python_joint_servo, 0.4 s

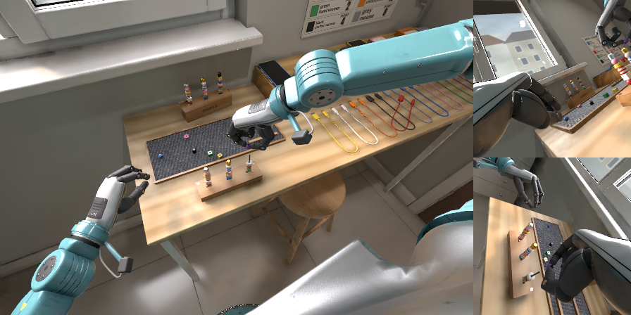R joints 114 71 -119 128 66 -39 27, 449 -226 111, 0 1 -100, 76 65 0, 2, tips 17 34 107, 19 57 108, 6 44 64. L joints 22 29 -43 102 -35 1 75, 519 21 55, 50 -64 -59, -54 30 -79, 2, tips 15 -38 124, 21 -55 125, 4 -56 125. Torso joints 228. Base. Camera 166 -36 523, 52 -29 -80, -49 -87 0
right.servo_j([1.986, 1.232, -2.085, 2.241, 1.149, -0.677, 0.469])
right.gripper.move(0.002)
right.move_thumb(0.017, 0.034, 0.107)
right.move_index(0.019, 0.057, 0.108)
right.move_middle(0.006, 0.044, 0.064)
left.servo_j([0.392, 0.501, -0.750, 1.773, -0.607, 0.016, 1.301])
left.gripper.move(0.002)
left.move_thumb(0.015, -0.038, 0.124)
left.move_index(0.021, -0.055, 0.125)
left.move_middle(0.004, -0.056, 0.125)
torso.move(0.228)
base.move(0.000, 0.000, 0.000)

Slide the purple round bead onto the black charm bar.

right.servo_j([1.959, 1.232, -2.084, 2.257, 1.086, -0.676, 0.523])
right.gripper.move(0.001)
right.move_thumb(0.017, 0.038, 0.105)
right.move_index(0.019, 0.054, 0.107)
right.move_middle(0.006, 0.045, 0.064)
left.move_index(0.021, -0.056, 0.125)
